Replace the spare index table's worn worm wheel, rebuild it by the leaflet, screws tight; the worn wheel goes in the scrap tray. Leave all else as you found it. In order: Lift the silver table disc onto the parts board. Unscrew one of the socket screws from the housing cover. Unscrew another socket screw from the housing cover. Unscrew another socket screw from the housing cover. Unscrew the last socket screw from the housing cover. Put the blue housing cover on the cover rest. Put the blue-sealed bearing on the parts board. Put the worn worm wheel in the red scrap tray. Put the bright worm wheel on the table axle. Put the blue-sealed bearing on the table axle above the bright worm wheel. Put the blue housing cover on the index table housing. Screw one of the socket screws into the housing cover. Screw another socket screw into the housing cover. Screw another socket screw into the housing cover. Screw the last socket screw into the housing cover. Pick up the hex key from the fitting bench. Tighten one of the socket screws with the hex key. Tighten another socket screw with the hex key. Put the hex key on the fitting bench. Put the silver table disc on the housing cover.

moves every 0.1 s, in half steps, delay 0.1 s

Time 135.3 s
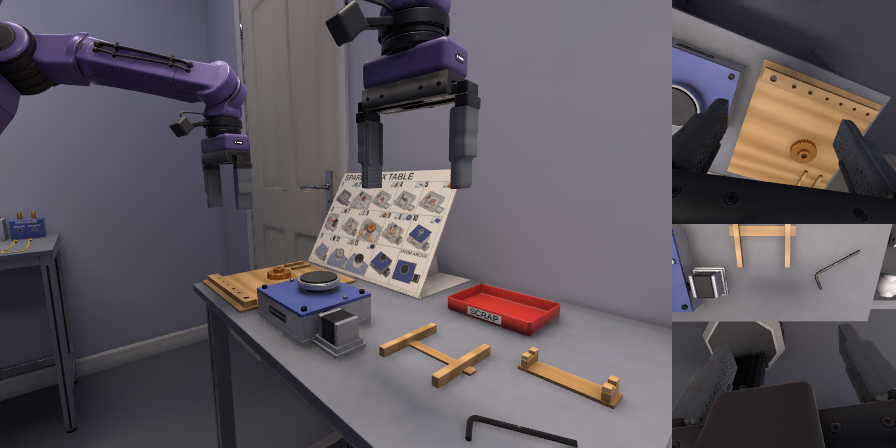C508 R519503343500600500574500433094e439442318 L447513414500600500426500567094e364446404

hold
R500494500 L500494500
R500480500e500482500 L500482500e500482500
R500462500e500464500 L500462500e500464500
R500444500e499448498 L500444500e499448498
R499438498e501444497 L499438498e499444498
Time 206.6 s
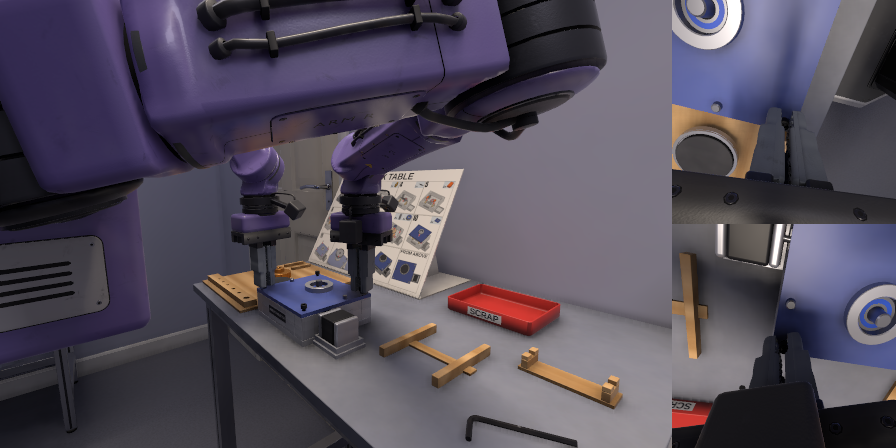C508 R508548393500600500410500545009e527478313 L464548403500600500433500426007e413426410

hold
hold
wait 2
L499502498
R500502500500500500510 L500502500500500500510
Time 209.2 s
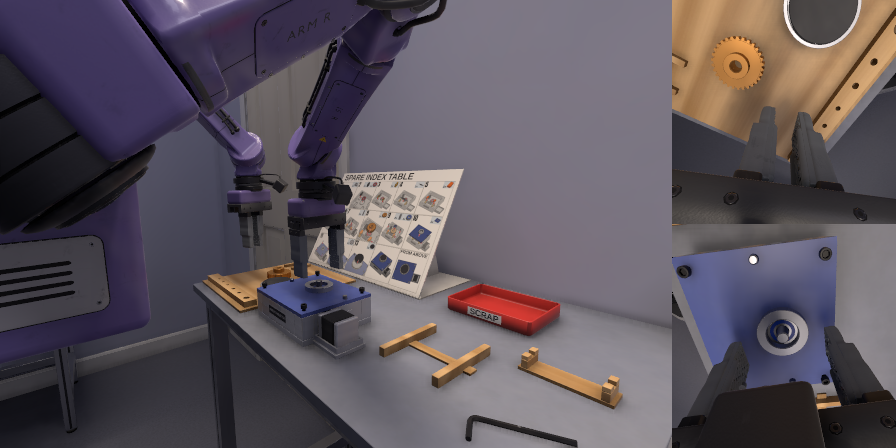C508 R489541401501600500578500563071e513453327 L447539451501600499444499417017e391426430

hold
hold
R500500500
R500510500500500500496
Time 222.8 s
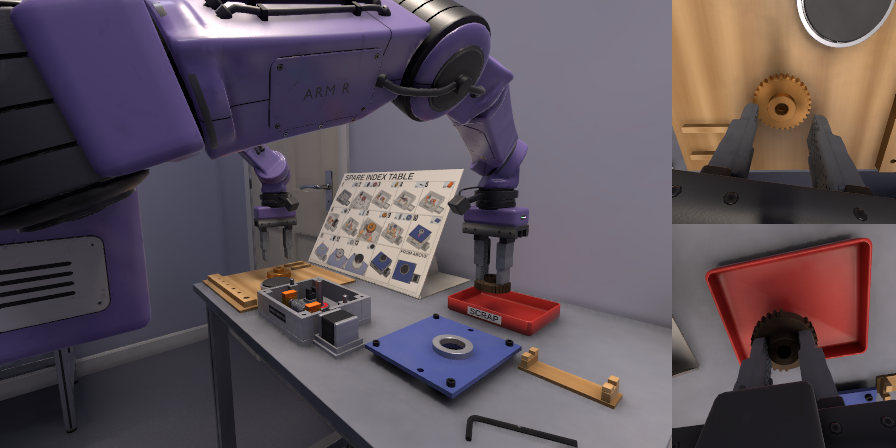C508 R568547400500600500560500420028e519472335 L460549459500600500410500456045e400437444

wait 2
R506528499
R512554498
R512562496
R508546498
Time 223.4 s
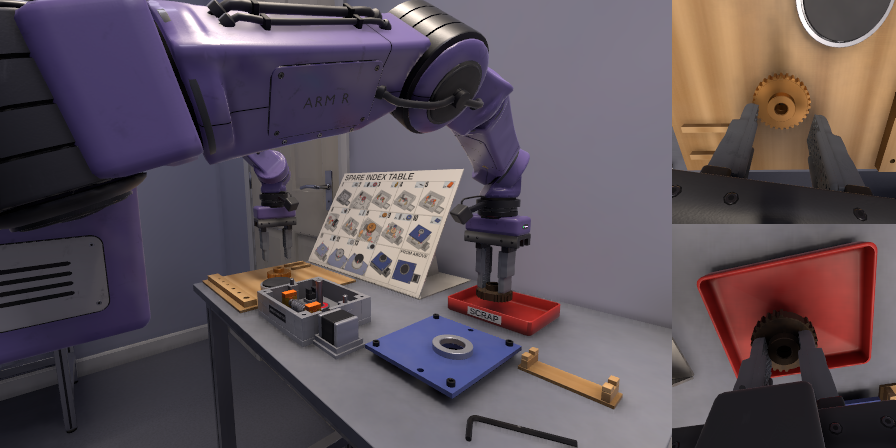C508 R569553400500600500560500420028e519475336 L460549459500600500410500456045e400437444

R502522499
R499508498500500500516
hold
hold
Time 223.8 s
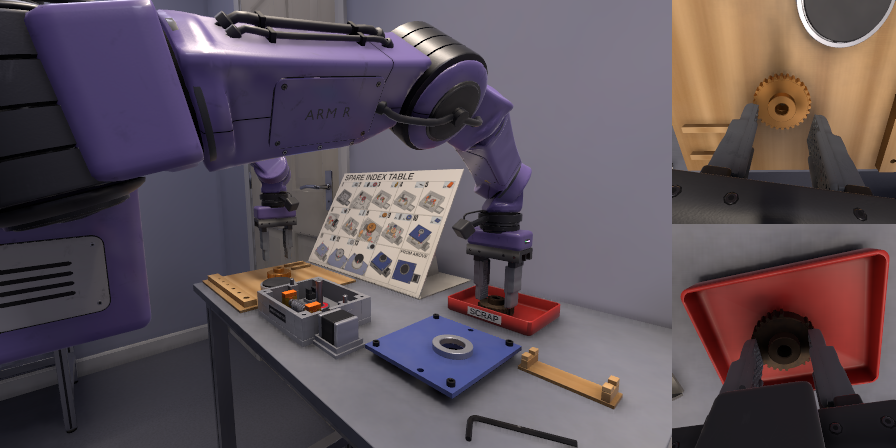C508 R570557400500600500560500420044e519479337 L460549459500600500410500456045e400437444

R500502500
hold
hold
hold
L504520498
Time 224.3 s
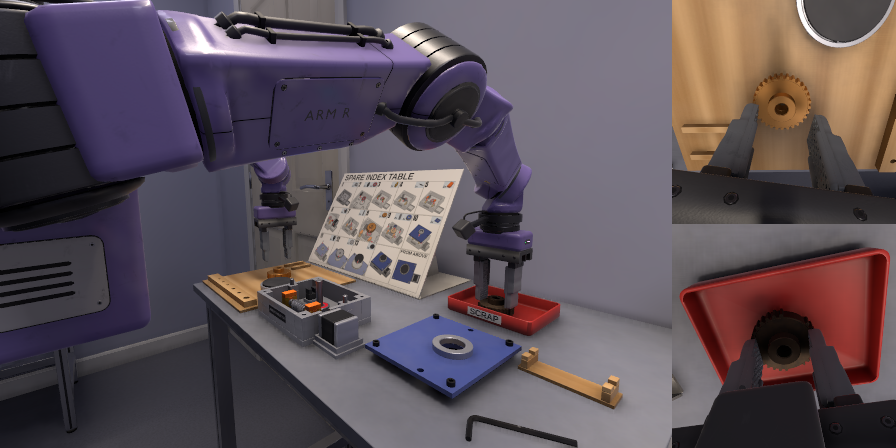C508 R570557399500600500560500420044e519479337 L460549459500600500410500456045e400437444

L506538499
L506548499
L504540498
L500524500
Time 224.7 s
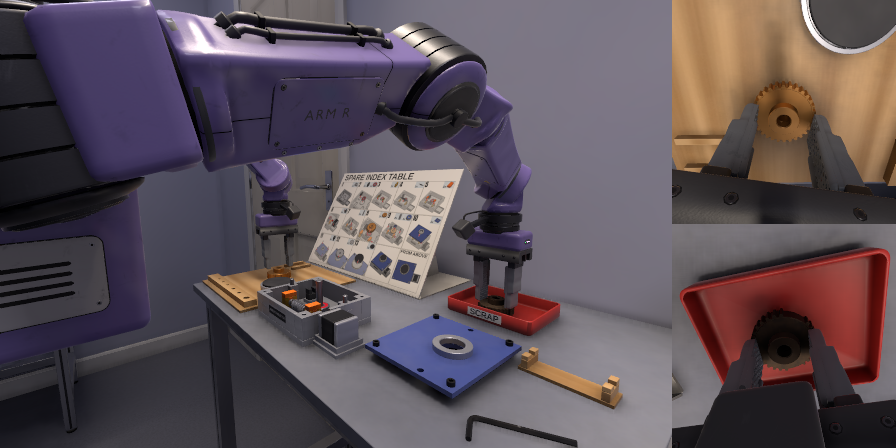C508 R570557400500600500560500420044e519479337 L461555459500600500410500456045e403439445

hold
hold
hold
L500500500500500500460
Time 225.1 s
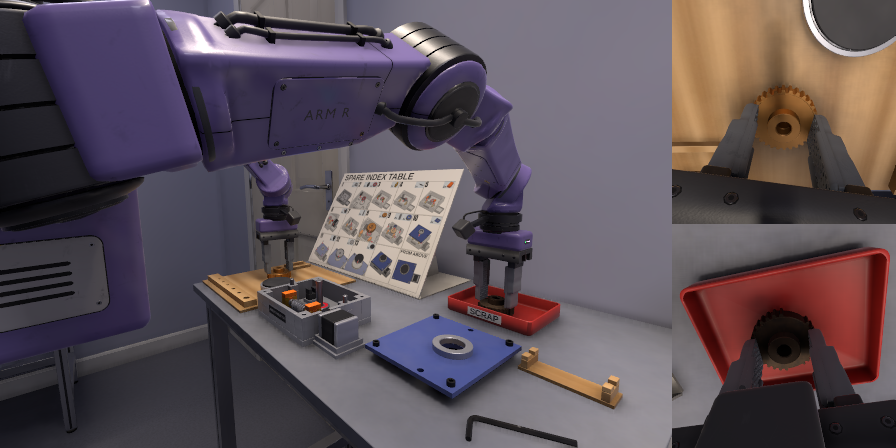C508 R570557399500600500560500420044e519479337 L461557459500600500410500456045e405441445

L500500500500500500460
L500500500500500500469
hold
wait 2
R497472499 L501470497
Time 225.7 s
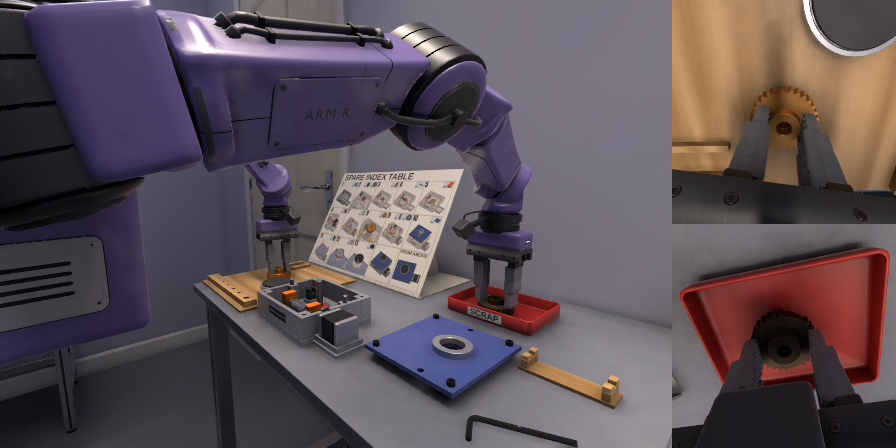C508 R570557399500600500560500420044e519479337 L461557459500600500410500456027e405441445

R494448492499500498505 L505442488
R474442468e508430446 L520428460e481466472
R450458438500500500509 L534436426e502468461
R430480417 L547452399e522474452
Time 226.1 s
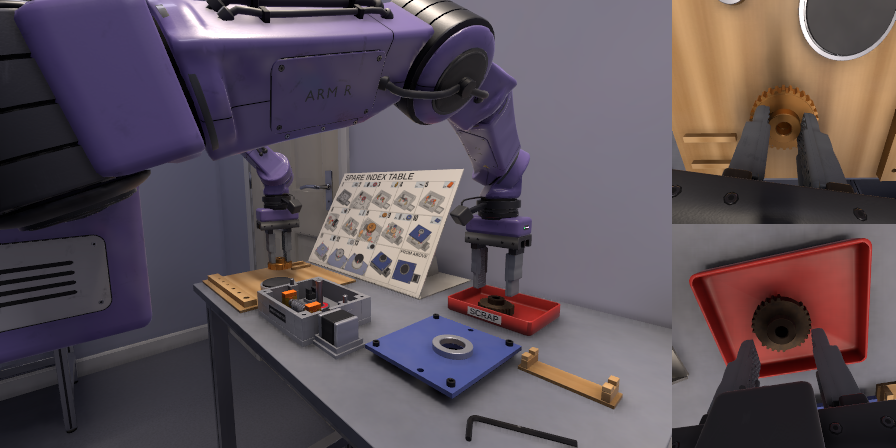C508 R567550397501600499560499420054e519473334 L463549456500600500410500456027e403437443

R422494407501500502505 L555462388
R418502403 L555468386
R416502404500500500506 L554470386
R416502404e485448406 L554470386e538488444
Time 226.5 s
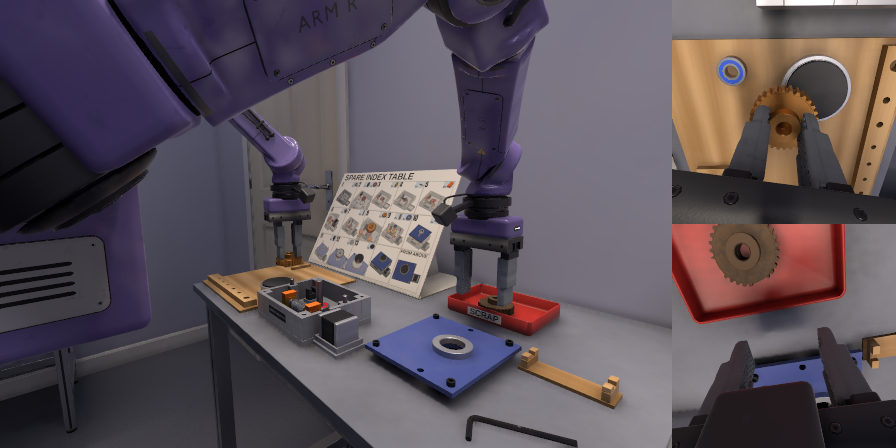C508 R555549382501600500560500420066e520459316 L472543437499600501410500456027e408433434

R416502404498500501505e482458408 L555474384e539494446
R416504404 L556478383e540498447
R421504408 L556484383
R443504435499500503500 L555494386
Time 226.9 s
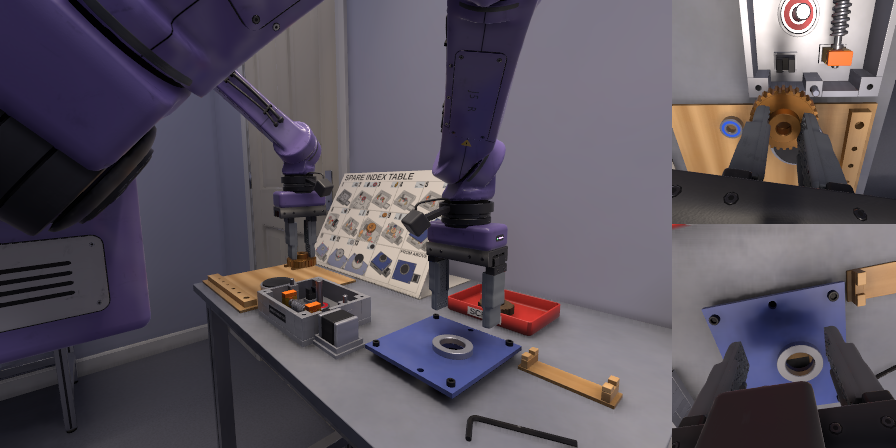C508 R541549366501600501560500420070e517450300 L481539418499600501410500456027e415431424

R468502465 L550504393
L535508423
hold
hold
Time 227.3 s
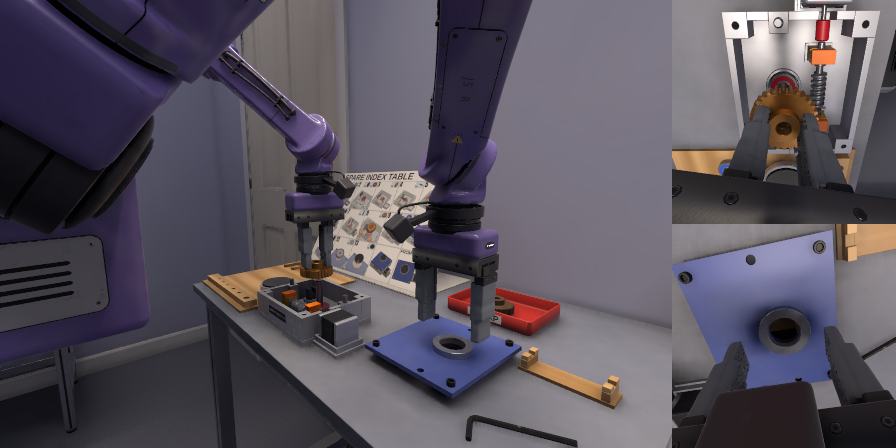C508 R536550359500600501560500420070e515448293 L489539401499600501410500456027e423433413

L500498500
hold
hold
L500500500
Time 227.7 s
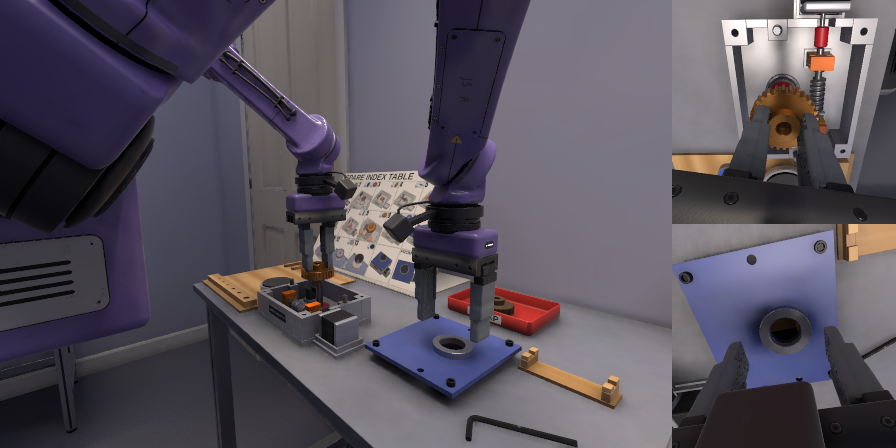C508 R535550359500600500560500420070e515448293 L489539401500600500410500456027e424433413

L501504502
L499508503
L501510502
L500510500
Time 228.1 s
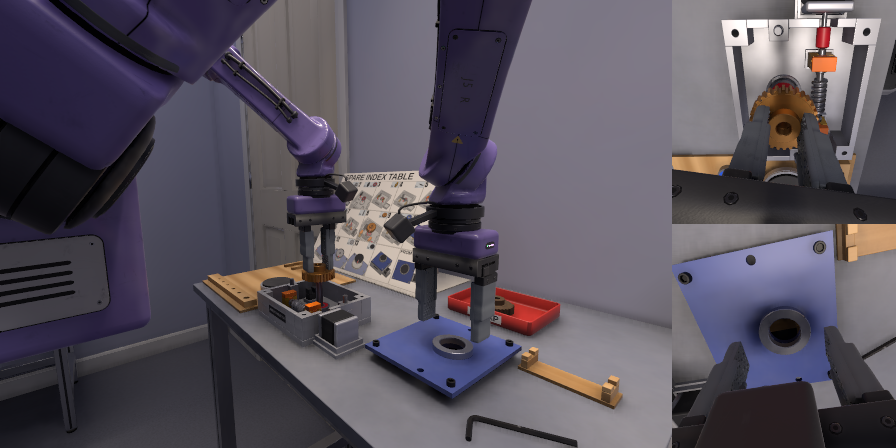C508 R536550359500600500560500420070e515448293 L489541401500600500410500456027e424434413

L500512500
L499512498
L497512499
L498512501
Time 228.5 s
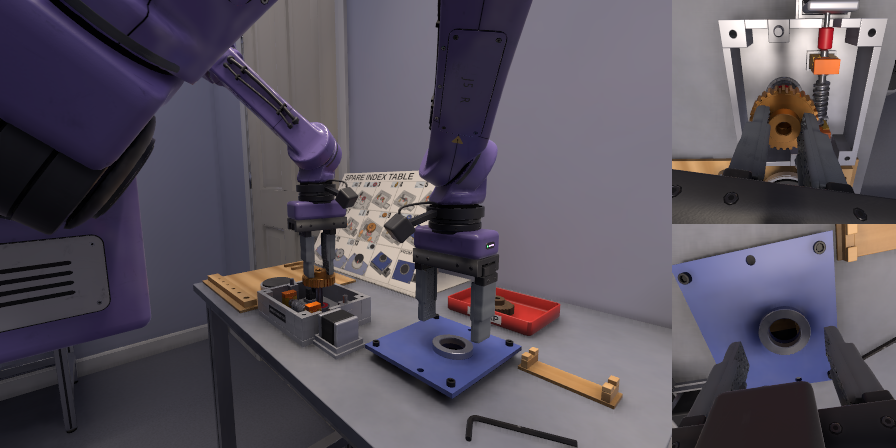C508 R536550359500600500560500420070e515448293 L489543401500600500410500456027e425435413

L498512501
L500512500e506508508
L500512500
L500512500
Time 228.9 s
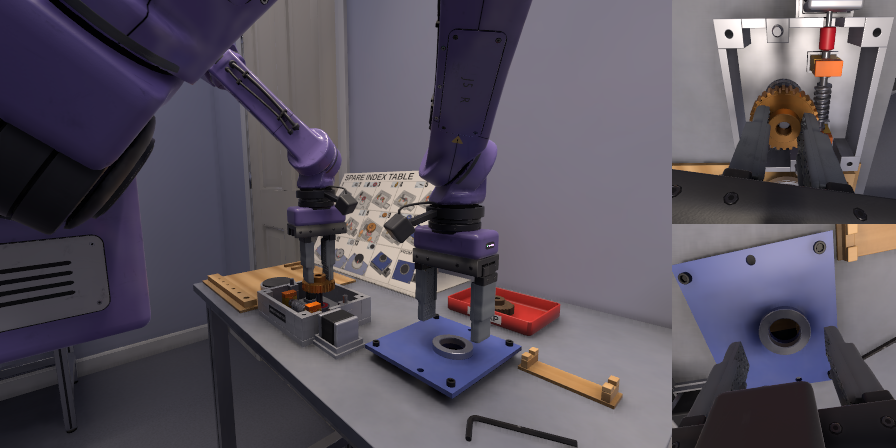C508 R536550359500600500560500420070e515448293 L489545401500600500410500456027e427436413

L500512500
L499512498
L499512498
L500512500
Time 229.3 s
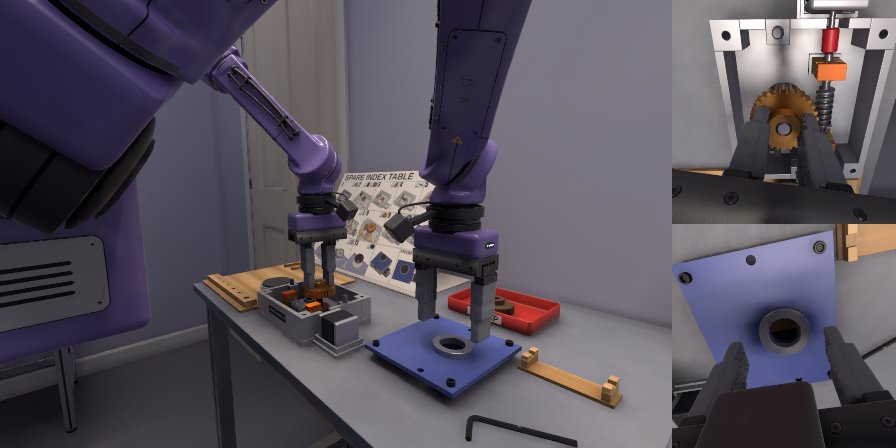C508 R536550359500600500560500420070e515448293 L489548401500600500410500456027e428437413

L498512501
L498512501
L498512501
L500512500
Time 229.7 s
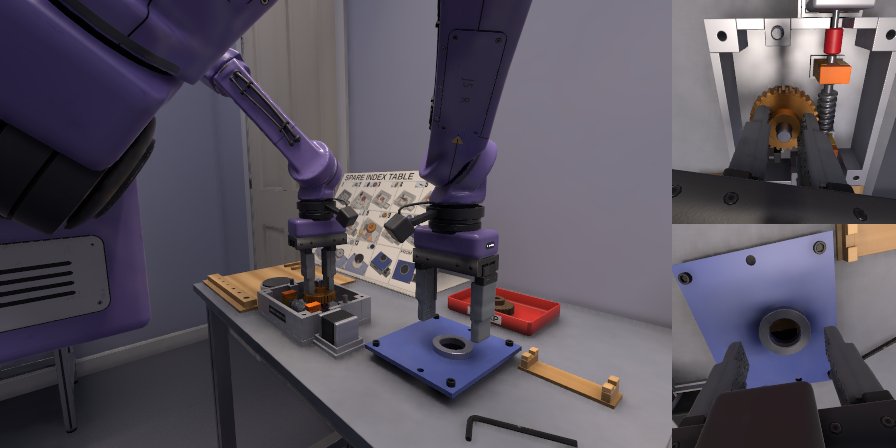C508 R536550359500600500560500420070e515448293 L489550401500600500410500456027e429438413

L500512500
L499512498
L499510498
hold
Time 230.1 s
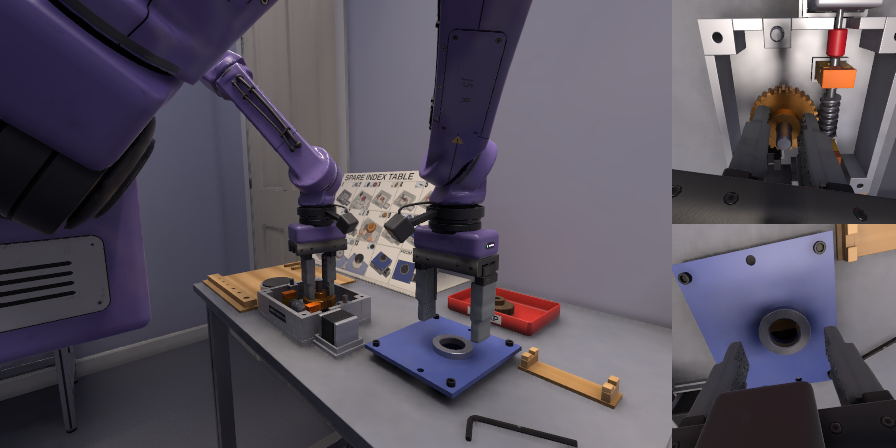C508 R536550359500600500560500420070e515448293 L489553401500600500410500456027e430439413

hold
hold
L498500501500500500517
hold
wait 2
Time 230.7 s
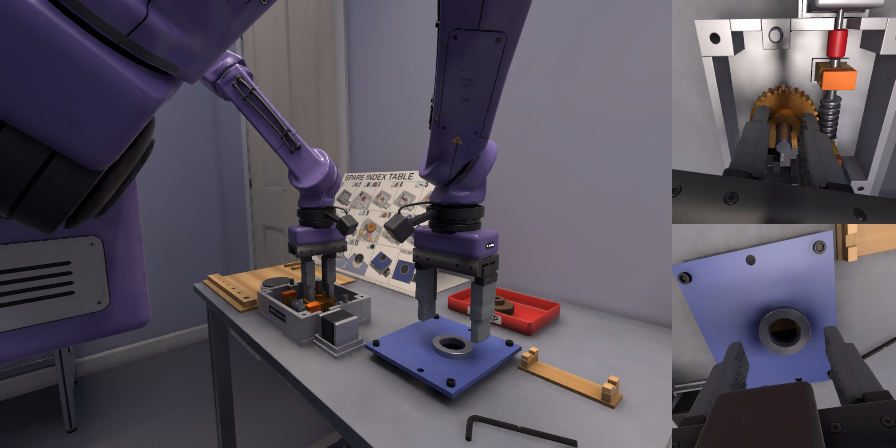C508 R536550359500600500560500420070e515448293 L489553401500600500410500456027e431440413

hold
L500500500
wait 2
L500472500
L501442502
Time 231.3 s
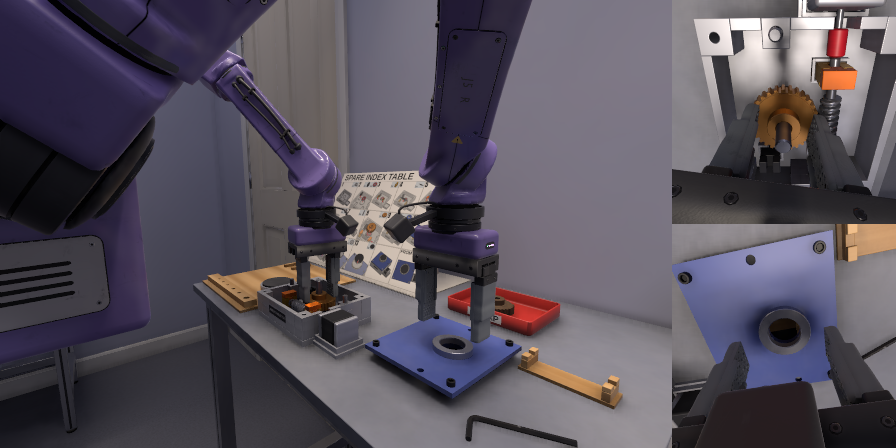C508 R536550359500600500560500420070e515448293 L489553401500600500410500456044e431440413

L500420509
L498422522e456470520
L495450555
L494482589500500500503
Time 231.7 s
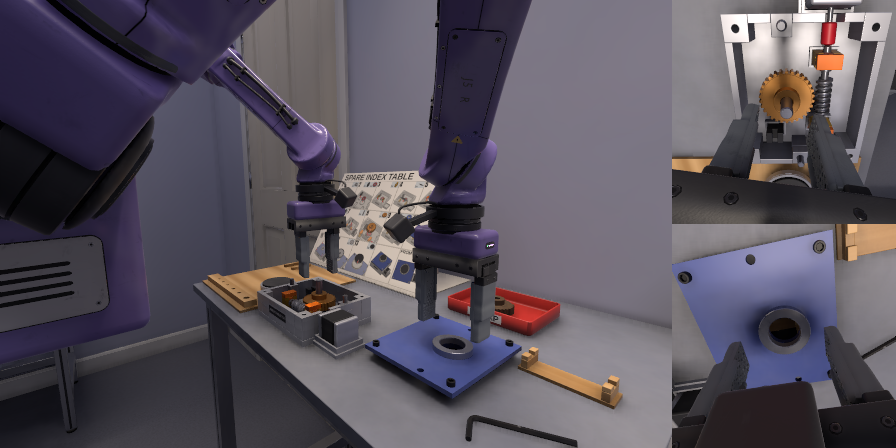C508 R535550359500600500560500420070e515448293 L489541403500600500410500456044e425435413

L493508616
L493518625
L491522626e489524569
L491526622
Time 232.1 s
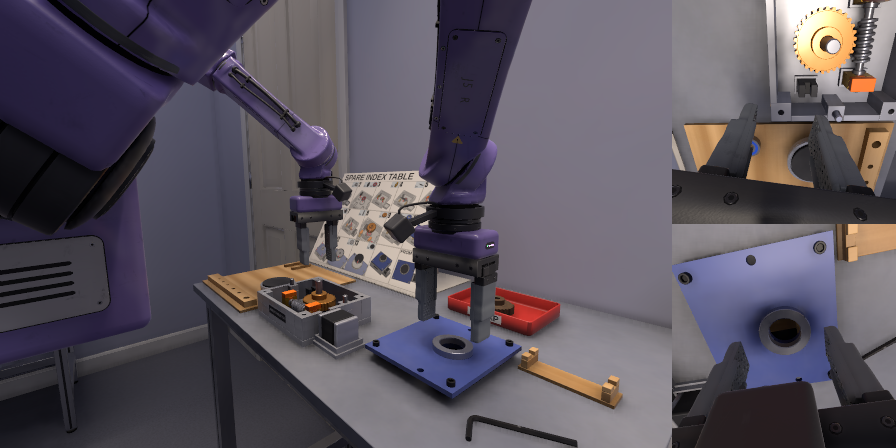C508 R536550359500600500560500420070e515448293 L488542422500600500410500456047e421435422

L492546610
L493564594
L496556561
L498532530
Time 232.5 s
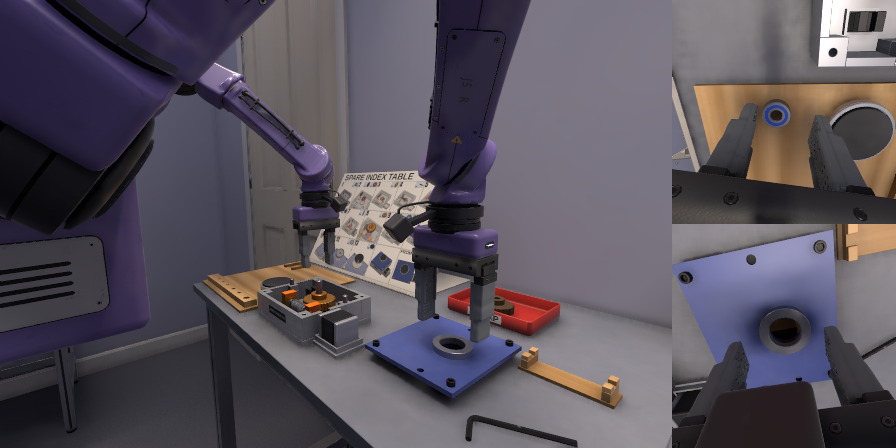C508 R535550359500600500560500420070e515448293 L487550440500600500410500456047e421441433

hold
hold
L499500498500500500500
hold
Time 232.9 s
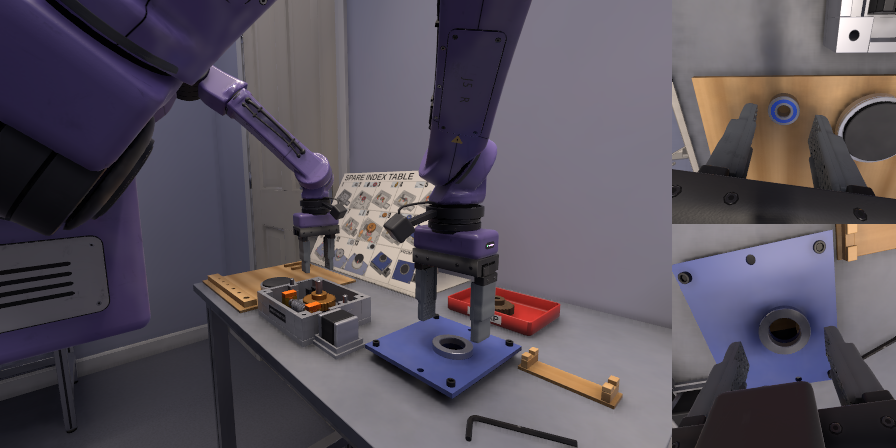C508 R535550359500600500560500420070e515448293 L487552442500600500410500457047e422443435

L500512500
L500532500
L498544501
L500544500
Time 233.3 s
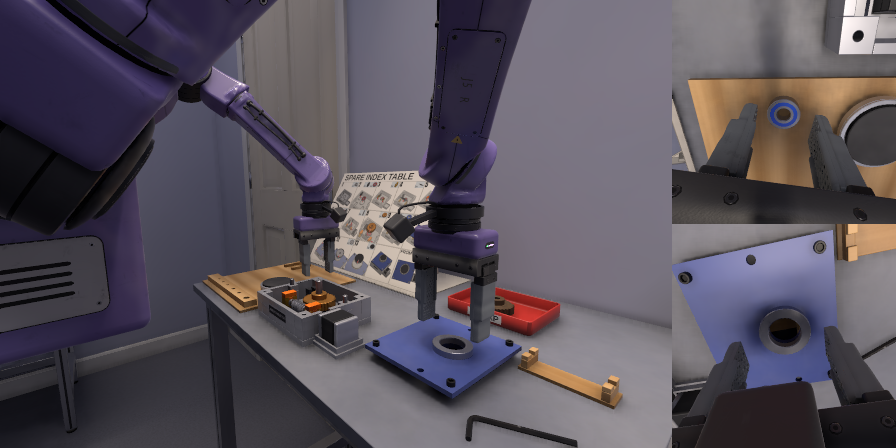C508 R535550359500600500560500420070e515448293 L486555442500600500410500456047e423444435

L501530502
L500516500
hold
hold
